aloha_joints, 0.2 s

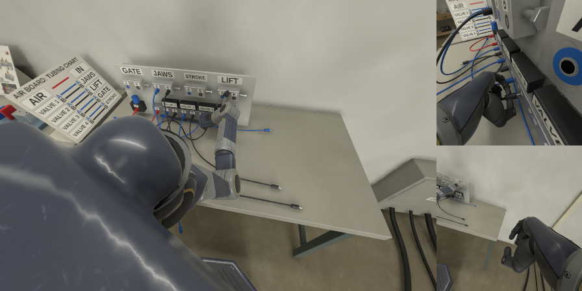R joints 85 85 -43 61 119 -109 -33, 380 -474 1271, 1 45 -90, 82 51 26, 10, tips 17 29 106, 18 64 108, 6 44 74, -10 40 66, -21 39 59. L joints 13 39 35 61 -60 -68 102, 480 606 898, 37 31 -88, 63 -77 0, 2, tips 18 -34 106, 21 -58 108, 7 -45 63, -10 -43 56, -22 -42 51. Torso joints 659. Base. Head 50 50. Camera 82 58 1516, 41 49 -77, 77 -64 0
[0.226, 0.673, 0.615, 1.063, -1.039, -1.184, 1.788, 0.02, 0.018, -0.034, 0.106, 0.021, -0.058, 0.108, 0.007, -0.045, 0.063, -0.010, -0.043, 0.056, -0.022, -0.042, 0.051, 1.483, 1.478, -0.759, 1.072, 2.082, -1.899, -0.571, 0.10, 0.017, 0.029, 0.106, 0.018, 0.064, 0.108, 0.006, 0.044, 0.074, -0.010, 0.040, 0.066, -0.021, 0.039, 0.059, 0.659, 0.000, 0.000, 0.000, 0.872, 0.872]

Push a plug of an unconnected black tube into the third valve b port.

[0.227, 0.684, 0.611, 1.059, -1.041, -1.185, 1.786, 0.00, 0.021, -0.051, 0.096, 0.022, -0.040, 0.095, 0.007, -0.045, 0.063, -0.011, -0.043, 0.056, -0.021, -0.041, 0.051, 1.482, 1.478, -0.759, 1.071, 2.082, -1.899, -0.572, 0.10, 0.017, 0.030, 0.106, 0.018, 0.064, 0.108, 0.006, 0.044, 0.074, -0.010, 0.040, 0.066, -0.022, 0.040, 0.059, 0.659, 0.000, 0.000, 0.000, 0.870, 0.872]
